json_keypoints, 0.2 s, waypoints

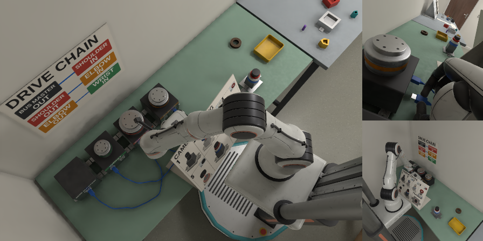R 509 85 39, 21 -10 -97, -24 -97 5, 3, tips 25 49 154, 26 81 157, 9 64 89, -14 61 80, -31 59 73. Base. Camera 233 398 1245, 20 -27 -94, -82 -57 -1
{"arm": {"points": [483.9, 97.1, 155.5, 512.1, 95.6, 38.3, 506.7, 73.7, 39.5], "thumb": [24.7, 48.7, 154.4], "index": [25.6, 81.3, 156.6], "middle": [9.3, 64.0, 88.8], "ring": [-14.1, 60.9, 79.7], "little": [-31.1, 59.0, 72.5]}, "base": [0.0, 0.0, 0.000]}

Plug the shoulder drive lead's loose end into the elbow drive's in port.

{"arm": {"points": [485.4, 96.0, 148.9, 513.2, 92.9, 31.8, 508.4, 73.5, 32.9], "thumb": [26.7, 63.5, 148.0], "index": [28.2, 67.3, 149.3], "middle": [9.3, 63.6, 89.4], "ring": [-14.3, 61.3, 79.4], "little": [-30.6, 59.0, 72.5]}}
